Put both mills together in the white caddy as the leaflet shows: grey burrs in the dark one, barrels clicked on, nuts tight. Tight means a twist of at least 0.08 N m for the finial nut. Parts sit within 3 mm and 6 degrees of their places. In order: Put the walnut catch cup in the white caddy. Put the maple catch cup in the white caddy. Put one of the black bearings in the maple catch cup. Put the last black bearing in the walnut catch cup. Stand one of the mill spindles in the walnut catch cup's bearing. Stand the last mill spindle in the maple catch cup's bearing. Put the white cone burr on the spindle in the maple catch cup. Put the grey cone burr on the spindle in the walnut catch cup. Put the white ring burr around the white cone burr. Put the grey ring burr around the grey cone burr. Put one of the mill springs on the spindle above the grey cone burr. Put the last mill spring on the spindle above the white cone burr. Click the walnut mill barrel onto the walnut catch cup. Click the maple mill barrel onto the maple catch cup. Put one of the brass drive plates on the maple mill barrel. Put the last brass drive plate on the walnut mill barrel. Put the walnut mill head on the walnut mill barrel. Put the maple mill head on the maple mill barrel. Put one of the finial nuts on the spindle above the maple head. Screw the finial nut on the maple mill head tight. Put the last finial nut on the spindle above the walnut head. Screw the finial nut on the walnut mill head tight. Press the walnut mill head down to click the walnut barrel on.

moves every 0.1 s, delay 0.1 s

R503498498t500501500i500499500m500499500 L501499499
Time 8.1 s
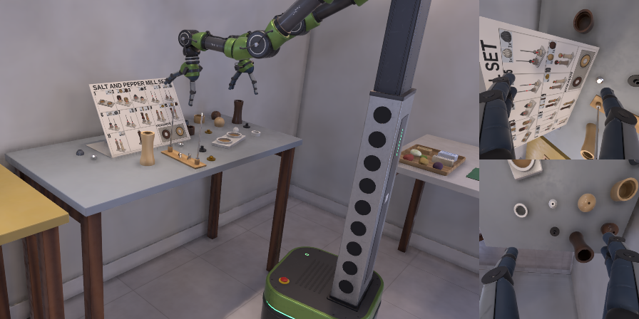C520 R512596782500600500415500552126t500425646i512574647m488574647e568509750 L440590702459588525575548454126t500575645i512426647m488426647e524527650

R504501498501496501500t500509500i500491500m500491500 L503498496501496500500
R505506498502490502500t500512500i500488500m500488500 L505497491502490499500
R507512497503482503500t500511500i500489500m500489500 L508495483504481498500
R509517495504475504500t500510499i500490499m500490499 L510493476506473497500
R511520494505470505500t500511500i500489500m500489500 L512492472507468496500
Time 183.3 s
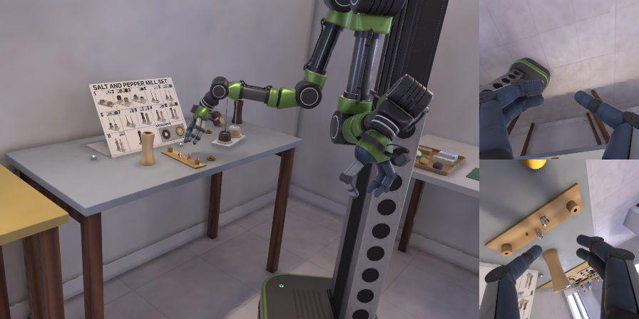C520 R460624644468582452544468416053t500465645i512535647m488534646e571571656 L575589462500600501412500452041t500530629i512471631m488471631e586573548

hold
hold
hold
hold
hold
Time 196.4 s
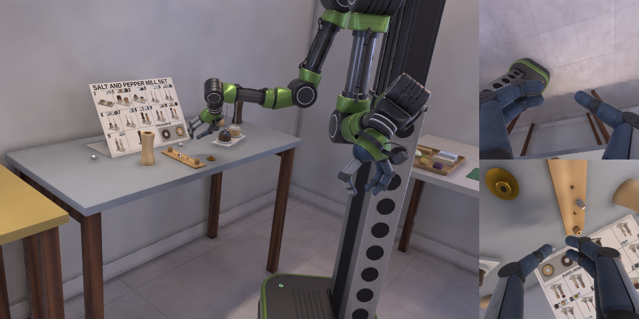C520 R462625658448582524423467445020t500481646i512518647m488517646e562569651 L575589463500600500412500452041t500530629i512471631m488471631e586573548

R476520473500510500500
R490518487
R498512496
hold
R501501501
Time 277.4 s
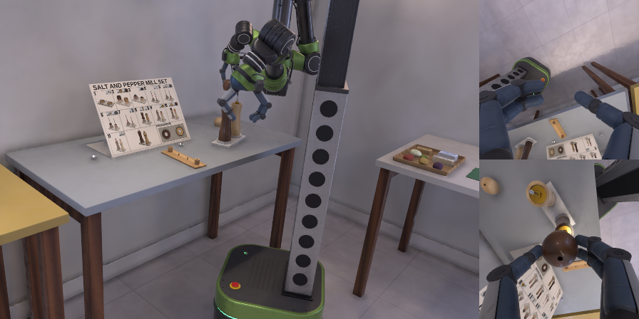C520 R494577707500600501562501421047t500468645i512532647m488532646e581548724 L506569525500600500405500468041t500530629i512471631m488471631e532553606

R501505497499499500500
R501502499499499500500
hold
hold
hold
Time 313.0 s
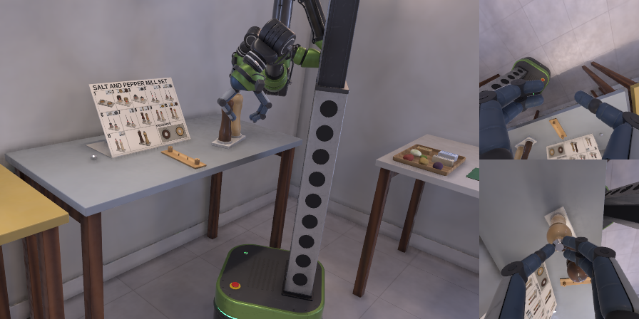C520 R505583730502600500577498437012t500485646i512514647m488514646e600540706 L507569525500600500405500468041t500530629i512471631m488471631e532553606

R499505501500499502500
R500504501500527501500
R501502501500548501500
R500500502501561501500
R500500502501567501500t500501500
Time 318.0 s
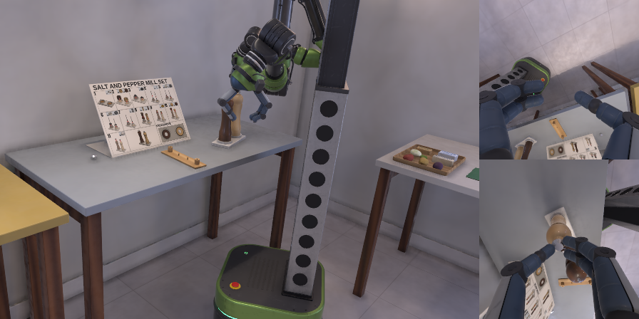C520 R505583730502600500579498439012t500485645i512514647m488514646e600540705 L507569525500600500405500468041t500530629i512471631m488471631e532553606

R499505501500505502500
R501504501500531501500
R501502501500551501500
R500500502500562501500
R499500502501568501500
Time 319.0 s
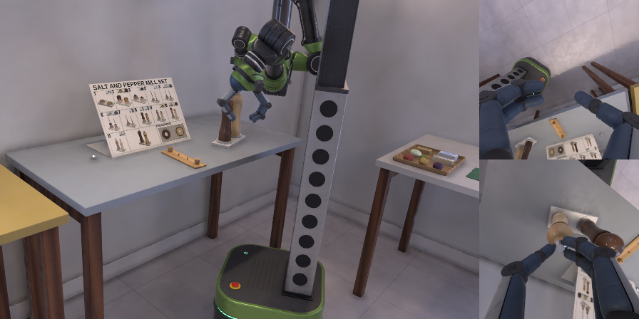C520 R504584730500600500488500401013t500484646i512514647m488514646e588546712 L506569525500600500405500468041t500530629i512471631m488471631e532553606

R501500501
hold
hold
R500497501t500501499
R500495501500496500500
R500495501500478500500
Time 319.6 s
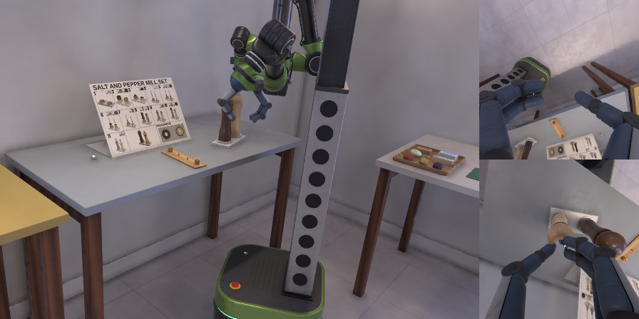C520 R505584730501600500486500401013t500485646i512514647m488514646e586547712 L506569525500600500405500468041t500530629i512471631m488471631e532553606

R500497500499456500500
R500498500499439500500
R501499500499433501500
R501499500500433501500
R500499499500436502500
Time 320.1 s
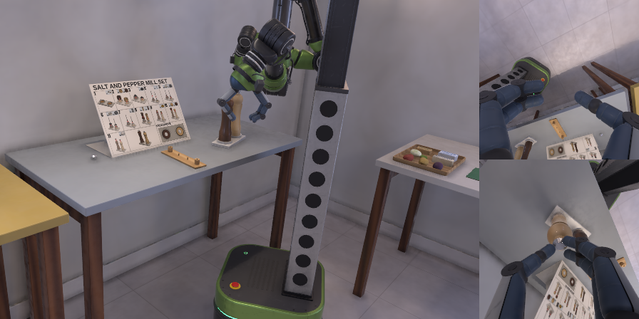C520 R504583730502600499543498410012t500485645i512514647m488514646e595543710 L506569525500600500405500468041t500530629i512471631m488471631e532553606

R499501500500452502500
R498505501500472503500
R499507501500502502500
R500505501500529501500
R501502501500550500500
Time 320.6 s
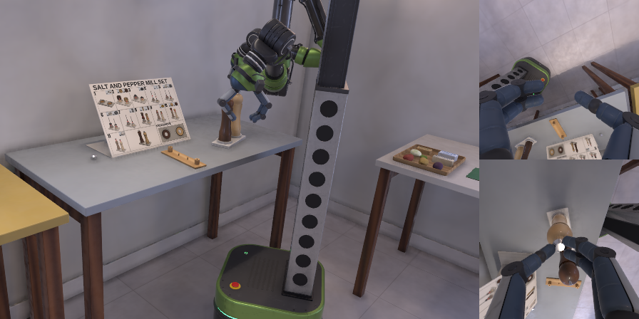C520 R504584730501600500586499449012t500485645i512514647m488514646e602539700 L507569525500600500405500468041t500530629i512471631m488471631e532553606

R500501502501562500500
R500501502501568501500
R499501502502570500500
R499499501501561500500
R500495501501540499500t500500501
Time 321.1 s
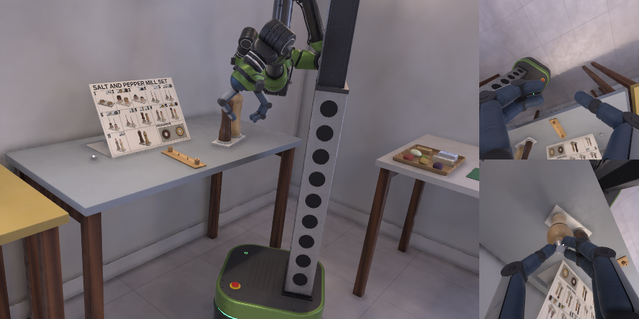C520 R505584730500600499522499402012t500485645i512514647m488514646e593544711 L507569525500600500405500468041t500530629i512471631m488471631e532553606

R500494500501510499500
R500495500500476499500
R500497500500451500500
R501499500500437500500t500500499
R501499500500433501500
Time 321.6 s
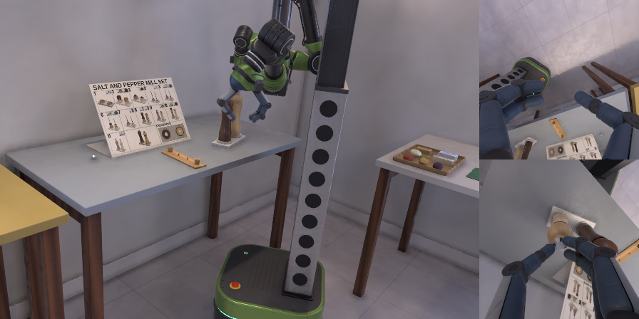C520 R504583730501600499514499401012t500485646i512514647m488514646e590545712 L506569525500600500405500468041t500530629i512471631m488471631e532553606

R500499500500434501500
R499500500500441502500
R498502500500460502500
R498505501500483502500
R499505501500513501500
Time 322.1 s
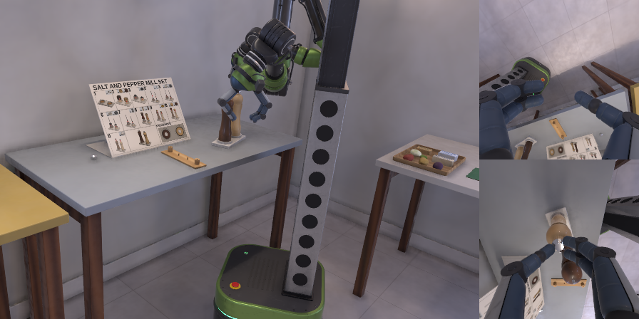C520 R505583730502600500584499446012t500485645i512514647m488514646e601539701 L507569525500600500405500468041t500530629i512471631m488471631e532553606

R501504502500538501500
R501502502500555501500
R500501502501564501500
R500501502501569500500
R499500501501570500500
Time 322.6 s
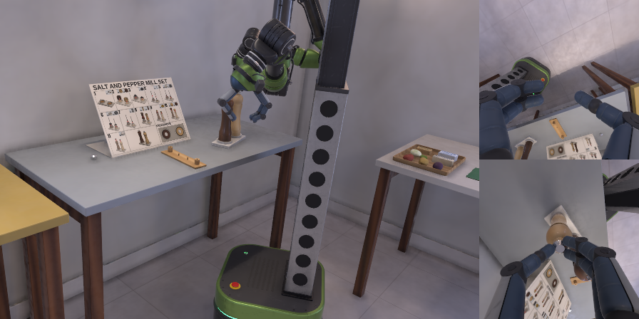C520 R505584730501600499551499414013t500485645i512514647m488514646e598541709 L507569525500600500405500468041t500530629i512471631m488471631e532553606

R499497501501553500500t500500501
R500494501m500500501
R500494501501495499500
R501496500500464499500t500501500
R501498500500443499500
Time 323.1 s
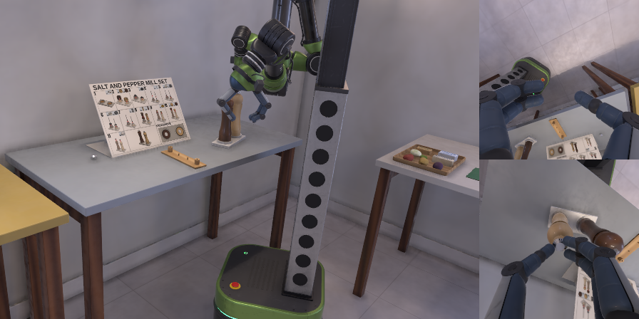C520 R504583730500600500492500400013t500484646i512514647m488514647e587547712 L506569525500600500405500468041t500530629i512471631m488471631e532553606

R501499500500434500500m500500499
R500499500500433501500
R500499500500435501500
R499501500500448502500
R498504501500468502500
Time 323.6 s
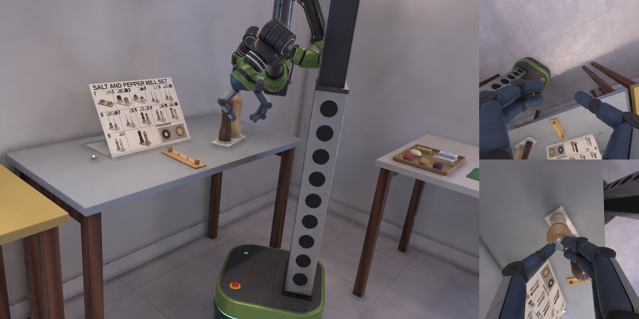C520 R505583730502600500571498429012t500485646i512514647m488514646e600540706 L507569525500600500405500468041t500530629i512471631m488471631e532553606

R498506501500496502500
R500505501500524501500
R501503501500546501500
R501501502500559501500
R500501502501567501500
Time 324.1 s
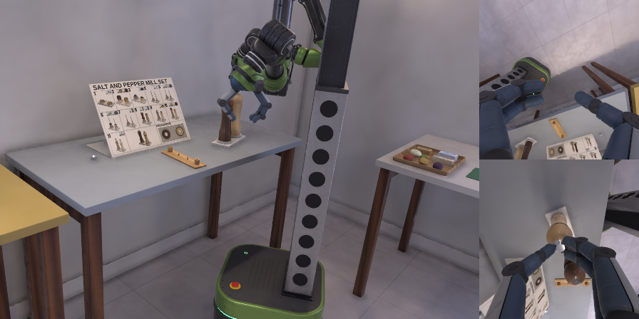C520 R505584730501600500573499432012t500485646i512514647m488514646e601539705 L507569525500600501405500468041t500530629i512471631m488471631e532553606

R500501502501570500500
R499500501501565500500t500500499m500499501
R499496501501545499500
R499494500501517499500
R500495500500482499500m500499500
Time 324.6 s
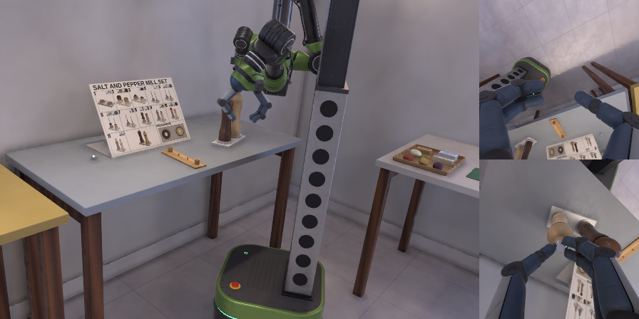C520 R505584730499600500494500400013t500485645i512514647m488515647e588546712 L506569525500600500405500468041t500530629i512471631m488471631e532553606

R501497500500455500500
R501499500500438500500
R501498500500433501500
R500499500500434501500
R499499500500438501500
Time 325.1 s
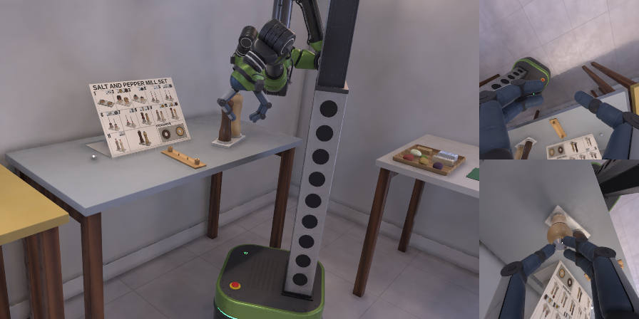C520 R505583730502600499547499412012t500485645i512514647m488514647e596542710 L507569525500600500405500468041t500530629i512471631m488471631e532553606

R498502501500456502500
R498505501500477502500
R499506501500508502500
R501504501500534501500
R501502502500553501500t500500501
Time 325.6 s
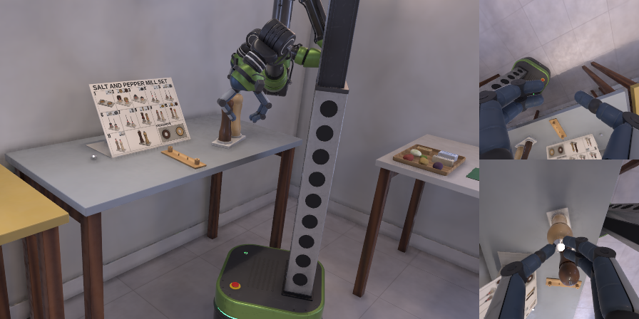C520 R504584730501600500585499448012t500485645i512514647m488514647e602539700 L506569525500600500405500468041t500530629i512471631m488471631e532553606

R500501502501563501500
R499501502501568500500m500500499
R499501501501570500500
R499500501501558500500m500500499
R500500501501536499500
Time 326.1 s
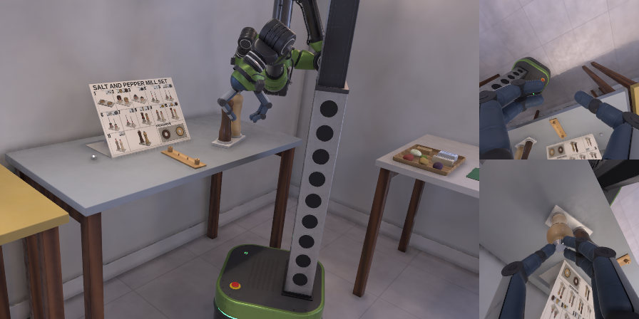C520 R505584730500600499518499402012t500485646i512514647m488514647e592544711 L507569525500600500405500468041t500530629i512471631m488471631e532553606

R500501501501517499500
hold
Rm500500501
hold
R501500500i500499500
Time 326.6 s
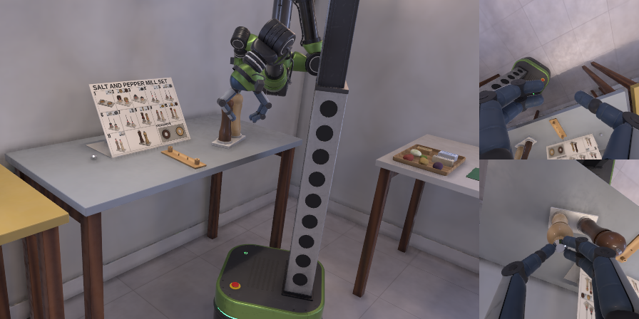C520 R505584730500600500486500401012t500485646i512514647m488514646e586547712 L506569525500600500405500468041t500530629i512471631m488471631e532553606

R501497500
R501494500500495500500
R500494501500475500500t500500499
R500496501499454500500
R501499500499439500500
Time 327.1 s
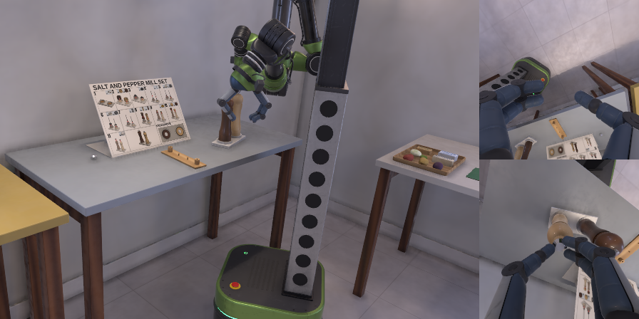C520 R505583730500600500494500400012t500485646i512514647m488514647e587547712 L506569525500600500405500468041t500530629i512471631m488471631e532553606

R501499500500433500500
R500499500500434501500i500501500
R500500500500437502500
R498502500500454502500
R498505501
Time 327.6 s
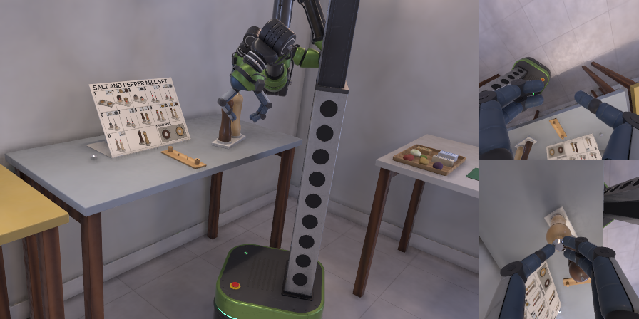C520 R505583730503600500574498433012t500485645i512514647m488514647e600540705 L507569525500600500405500468041t500530629i512471631m488471631e532553606

R499506501500504502500
R500505501500530501500
R501502501500549501500
R500501502500561501500t500500501
R500501502501567501500
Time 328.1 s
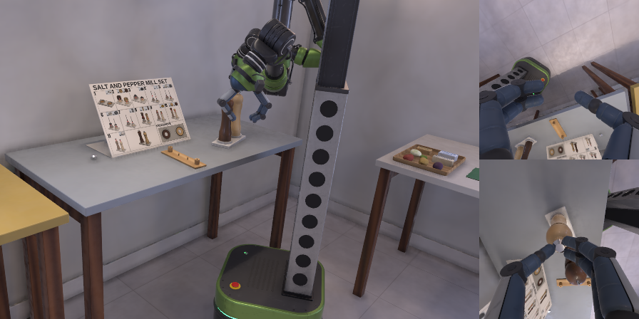C520 R505584730501600500571499429013t500485645i512514647m488514647e601540705 L507569525500600501405500468041t500530629i512471631m488471631e532553606

R500501502501570500500m500500499
R499498501501561500500
R500495500501541499500i500499500
R500494500501510499500
R500495500500476499500i500499500
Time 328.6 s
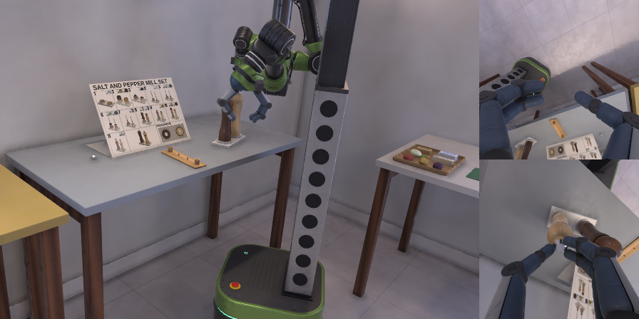C520 R505584730499600500493500400013t500485646i512514647m488514646e588546712 L506569525500600500405500468041t500530629i512471631m488471631e532553606

R501497501500450499500
R501499500500437500500
R500499500500433501500
R500499500500434501500
R499500500500441501500
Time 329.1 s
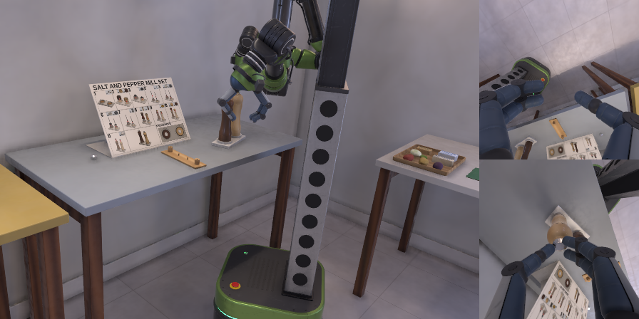C520 R505583730502600500550499413012t500485646i512514647m488514646e597542709 L507569525500600500405500468041t500530629i512471631m488471631e532553606

R498503500500460502500
R498506500500483502500
R500506501500513502500
R501504502500536501500
R501502502500553501500m500500501
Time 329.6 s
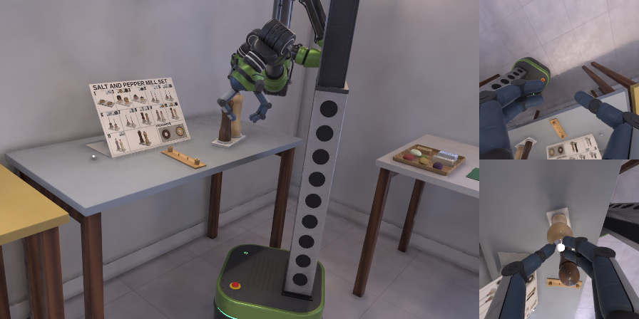C520 R504584730501600500584499446012t500485646i512514647m488514646e602539701 L506569525500600500405500468041t500530629i512471631m488471631e532553606

R500501502500563501500t500500499i500501500
R499501502501569500500t500501499
R499500502501570500500
R499498501501556500500m500499500
R500494501
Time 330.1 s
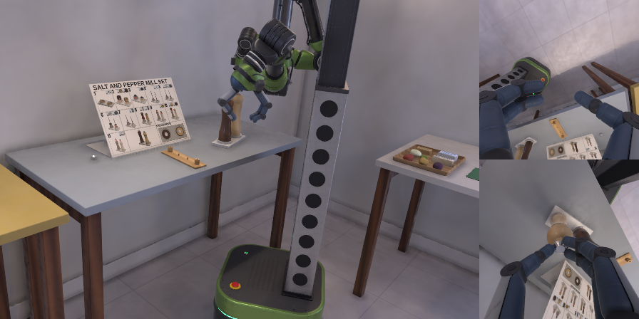C520 R505584730500600499516499401013t500484645i512513646m488515647e592544711 L507569525500600500405500468041t500530629i512471631m488471631e532553606

R500494501501499499500
R500495501500467499500
R501498500500445499500
R501499500500434500500
R500499500500433501500
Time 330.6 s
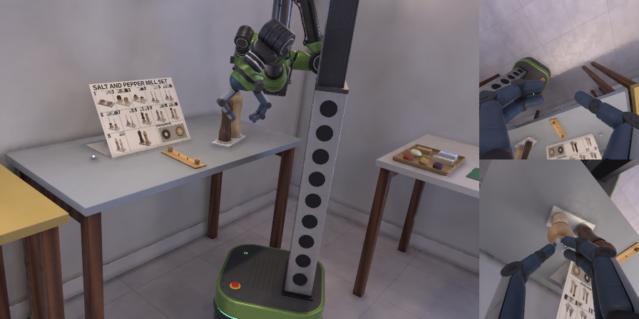C520 R505583731501600499519499402012t500485645i512514646m488514647e592545711 L506569525500600500405500468041t500530629i512471631m488471631e532553606

R499499499500435501500
R498501500500446502500
R498504500500466503500
R499506501500492502500
R500505501500521501500
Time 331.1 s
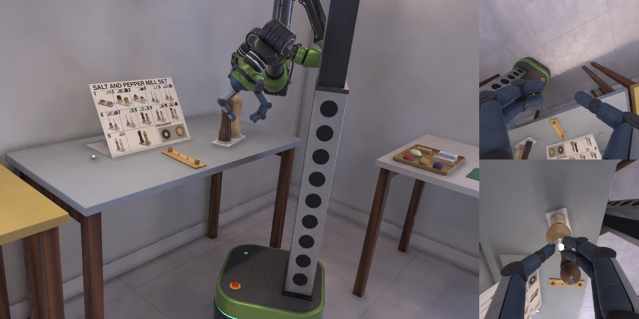C520 R505583730502600500585499448012t500485645i512514646m488514647e601539701 L507569525500600500405500468041t500530629i512471631m488471631e532553606

R501503501500542500500
R501501502500557501500t500500501
R500501502501565501500
R500501502501569500500
R499500502502567500500
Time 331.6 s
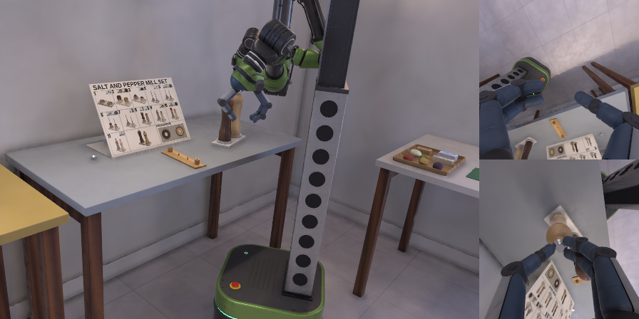C520 R505584730500600499548499412012t500485646i512514646m488514647e598542709 L507569525500600500405500468041t500530629i512471631m488471631e532553606

R500497501501549500500
R500494501501524499500
R500494500500489499500
R500496500500460499500
R501498500500441500500
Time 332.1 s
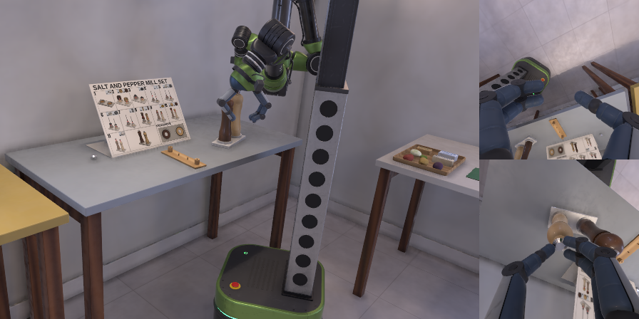C520 R505583731500600500494500400012t500485646i512514646m488514647e588546712 L506569525500600500405500468041t500530629i512471631m488471631e532553606

R500499500500433500500
R500499500500433501500
R499499500500436501500
R499501500500452502500
R498505501
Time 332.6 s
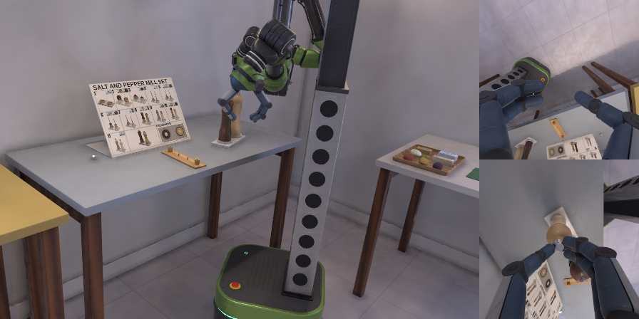C520 R505583730503600500573498432012t500485646i512514646m488514647e600540705 L507569525500600500405500468041t500530629i512471631m488471631e532553606

R499506501500502502500
R500505501500528501500
R501502501500547501500
R500501502500560501500t500500499
R500501502501567501500
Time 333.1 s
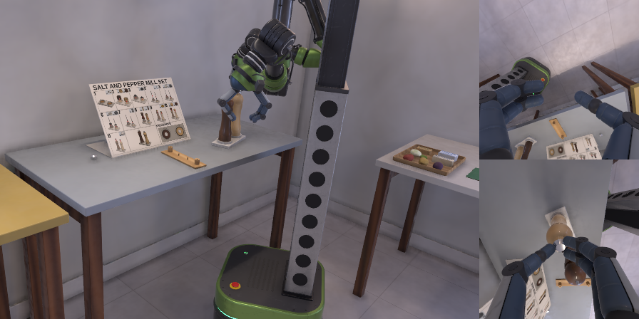C520 R505584730501600500572499430012t500485646i512514646m488514647e601539705 L507569525500600501405500468041t500530629i512471631m488471631e532553606

R499501502501570500500
R499500501501563500500
R499500501501543499500i500500501
R500500501501522499500
hold
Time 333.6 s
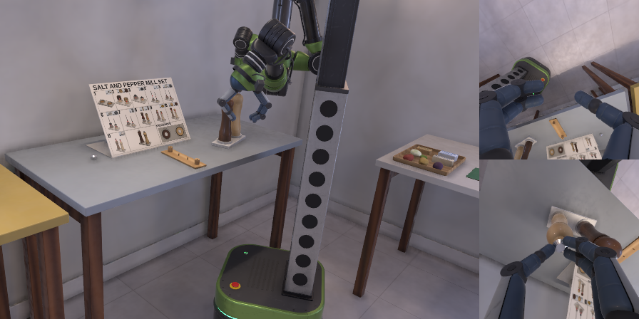C520 R505584730500600500493500400013t500485645i512514646m488514647e588546712 L506569525500600500405500468041t500530629i512471631m488471631e532553606

hold
Rm500500499
hold
R500498500
R500495500500499500500
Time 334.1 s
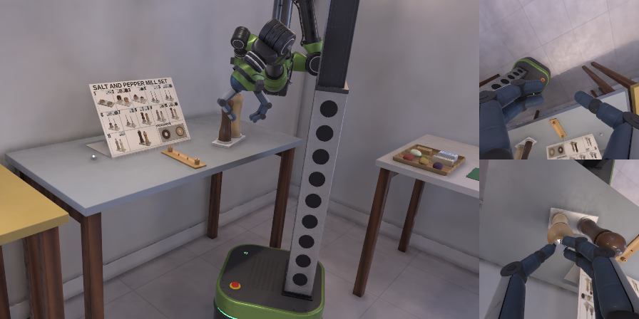C520 R505584731500600500487500401012t500485645i512514647m488514646e586547712 L507569525500600500405500468041t500530629i512471631m488471631e532553606

R500495500500482500500t500500501m500500501
R500496500500460500500
R501498500500442500500i500500499
R501499500499434501500
R501499500499433501500
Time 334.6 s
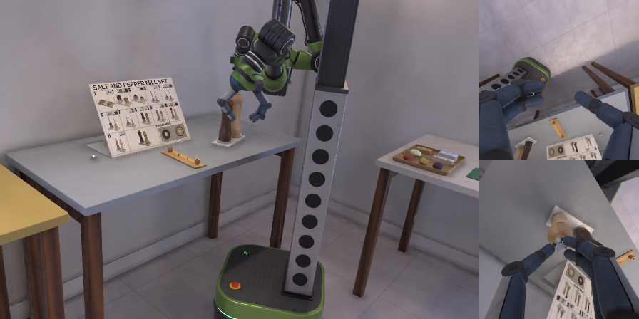C520 R505583730502600500530499405013t500485646i512514647m488514647e592545712 L506569525500600500405500468041t500530629i512471631m488471631e532553606

R500499500499435501500t500500499
R499501500500448502500
R498504501501468503500
R499506501500495502500
R500505501500523501500
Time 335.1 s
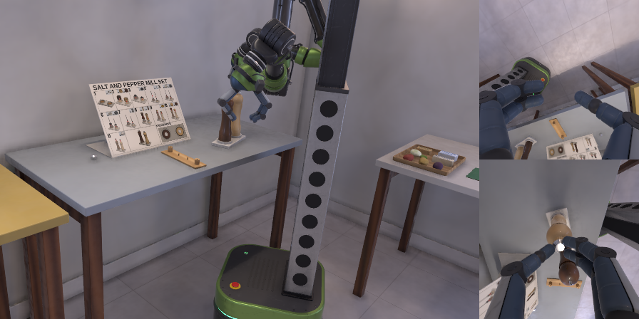C520 R505584730501600500586499450013t500485645i512514646m488514647e602539700 L507569525500600500405500468041t500530629i512471631m488471631e532553606

R501503501500544501500
R500501502501558501500
R500501502501565501500i500500501
R500501502501569500500t500500501
R500500501501566500500
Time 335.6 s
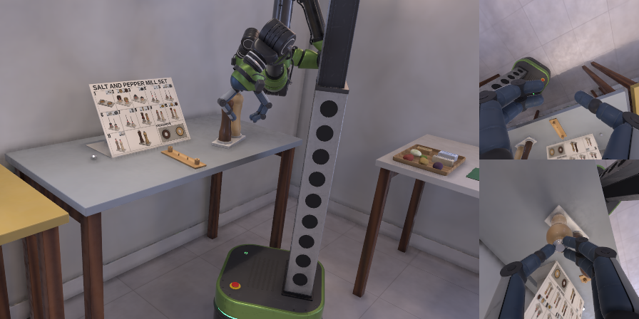C520 R505585730500600499537499407013t500485645i512514646m488514647e598542710 L507569525500600500405500468041t500530629i512471631m488471631e532553606

R500497501501547499500t500501501
R500494501501521499500m500500499
R500494500500485499500t500501500
R500496500500457499500
R501498500500439500500
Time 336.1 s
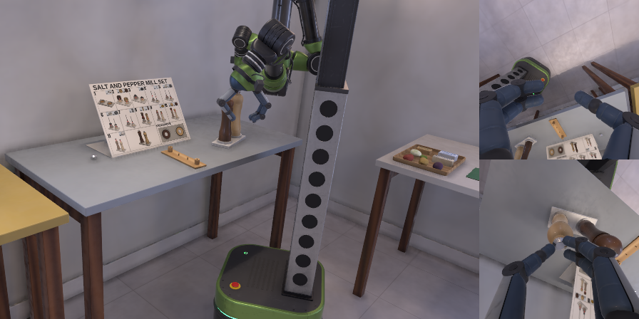C520 R505583730500600500501500400012t500485646i512514647m488514646e588546712 L506569525500600500405500468041t500530629i512471631m488471631e532553606

R500499500500433501500m500500501
R500499500500434501500
R499499500500437501500
R498502500500454502500
R498505501
